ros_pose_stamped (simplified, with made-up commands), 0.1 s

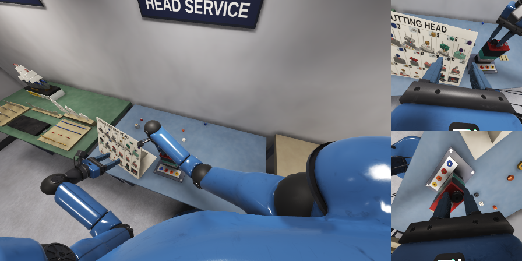R 516 90 994, 0 0 -100, 95 32 0, 33. L 491 341 1060, 61 -55 -57, -67 -74 0, 64. Base. Camera 102 -17 1704, 58 -14 -80, -24 -97 0
right_pose: {position: {x: 0.5162, y: 0.0902, z: 0.9936}, orientation: {x: 0.582, y: 0.813, z: 0.001, w: 0.001}}
right_gripper: {position: 0.0332}
left_pose: {position: {x: 0.4909, y: 0.3413, z: 1.0605}, orientation: {x: 0.828, y: -0.319, z: 0.430, w: 0.167}}
left_gripper: {position: 0.0639}
base: {forward: 0.0000, left: 0.0000, turn_left: 0.000}

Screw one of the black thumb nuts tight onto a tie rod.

right_pose: {position: {x: 0.5164, y: 0.0902, z: 0.9930}, orientation: {x: 0.372, y: 0.928, z: 0.001, w: 0.001}}
left_pose: {position: {x: 0.4910, y: 0.3411, z: 1.0605}, orientation: {x: 0.828, y: -0.319, z: 0.430, w: 0.167}}
base: {forward: 0.0001, left: 0.0001, turn_left: 0.000}
